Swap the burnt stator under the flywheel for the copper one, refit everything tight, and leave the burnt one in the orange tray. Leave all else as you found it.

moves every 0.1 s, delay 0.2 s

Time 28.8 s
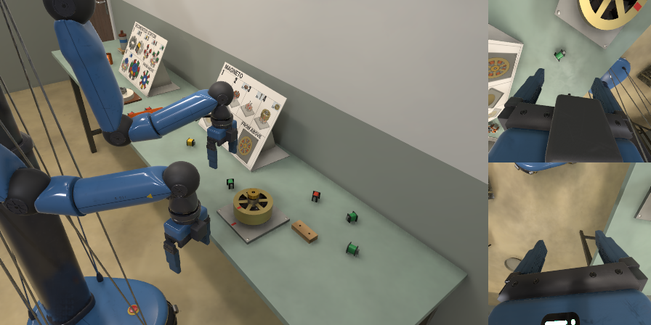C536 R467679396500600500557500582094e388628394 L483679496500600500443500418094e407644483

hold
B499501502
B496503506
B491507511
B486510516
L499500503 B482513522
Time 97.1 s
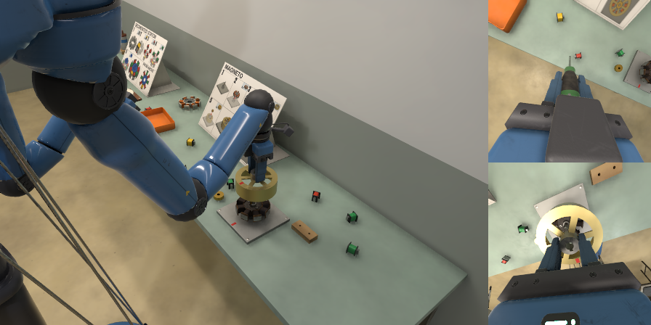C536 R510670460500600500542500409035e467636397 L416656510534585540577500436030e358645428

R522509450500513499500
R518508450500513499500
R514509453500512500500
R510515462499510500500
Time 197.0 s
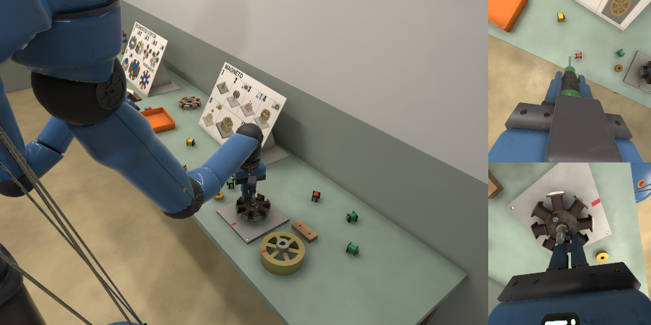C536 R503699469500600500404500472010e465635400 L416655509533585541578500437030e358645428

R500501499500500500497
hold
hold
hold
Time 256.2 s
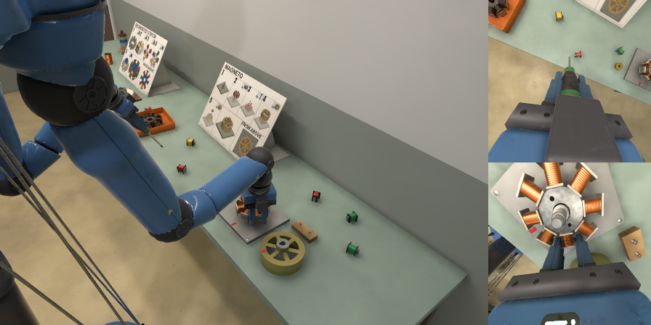C536 R511706450500600501597499523026e460640387 L416656509534585540576500435030e355645428

hold
hold
hold
R500501499500500500500
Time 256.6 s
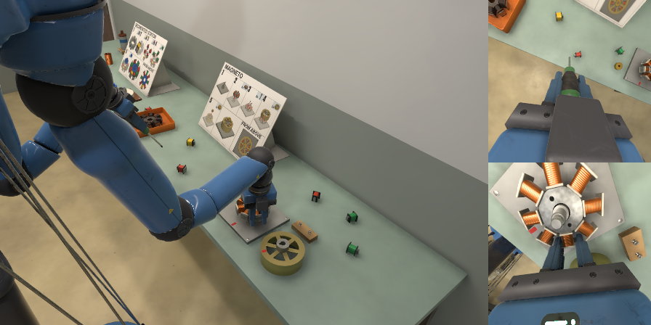C536 R510706450500600500597500523029e460639388 L416656509534585540576500435030e355645428

hold
hold
hold
hold
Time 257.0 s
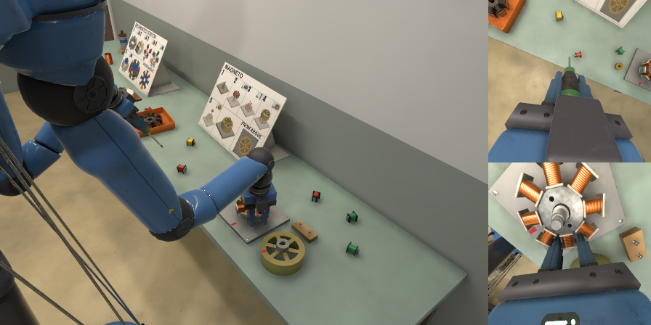C536 R510706450500600500597500523030e460640387 L416656509534585540576500435030e355645428

R500491500
R500481501
R503473501
R507470501500501500500
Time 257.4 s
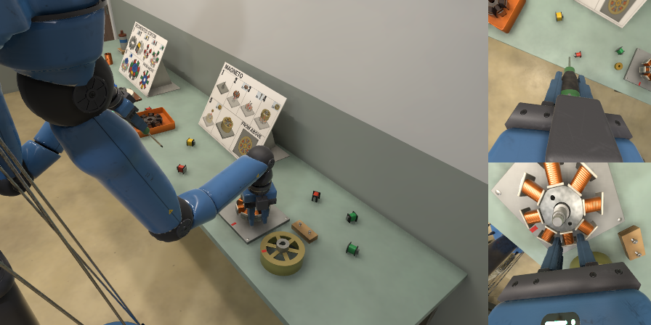C536 R511703450500600500597500523030e460640387 L416656509534585540576500435030e355645428

R522481501500504500500
R537495502500507500486
R549502500499509500500
R555503497499510500500
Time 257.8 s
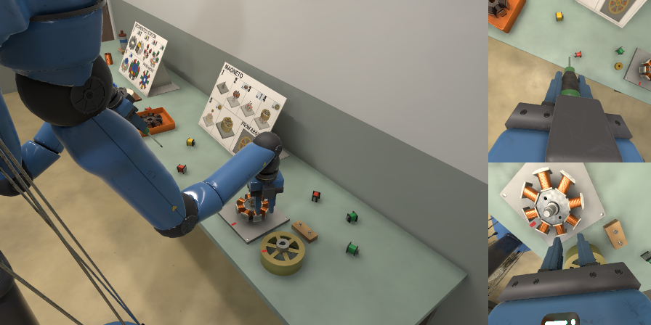C536 R517694450500600500598500519030e463638389 L415656509535585540576500435030e355645428

R550503494500509500500
R539504493500507500500
R523509494500504499500
R509513497
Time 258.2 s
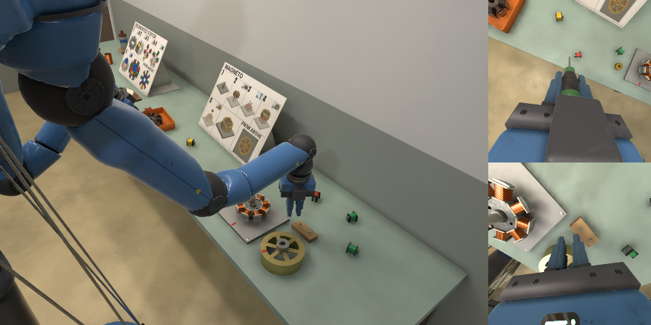C536 R539696449499600499600501505016e478630396 L416656509534585539576500435030e355645428

R501510499
hold
hold
hold
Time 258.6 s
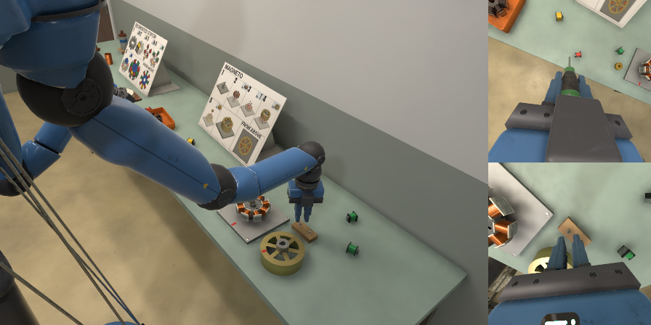C536 R543700447500600499600500503016e483627398 L416656509534585540576500435030e355645428

hold
R500508500
R500516501
R499516501
R500511500
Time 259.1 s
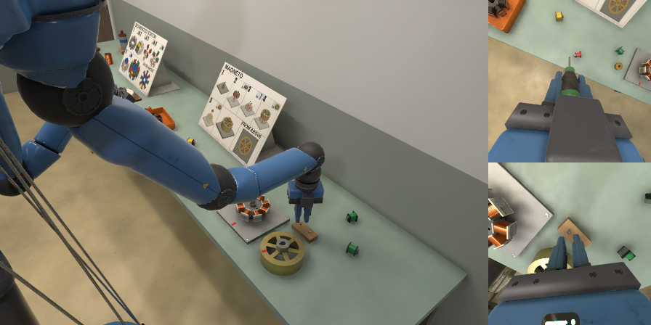C536 R543702448500600499600500503016e483627398 L416656509534585540576500435030e355645428

R500506499
hold
hold
R499500500500500500497
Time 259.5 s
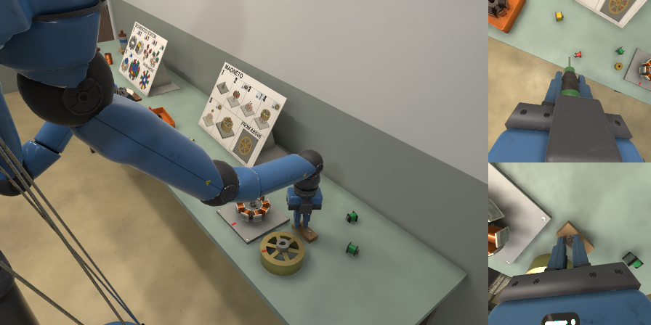C536 R543707448500600499600500503016e484626399 L416656509534585539576500435030e355645428

hold
hold
R500499500500500500497
hold
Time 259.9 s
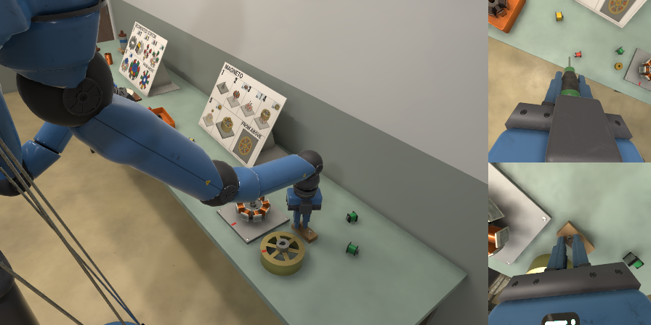C536 R543707448500600499600500503013e484626399 L416656509534585540576500435030e355645428

R500500499500500500497
hold
hold
R500500500
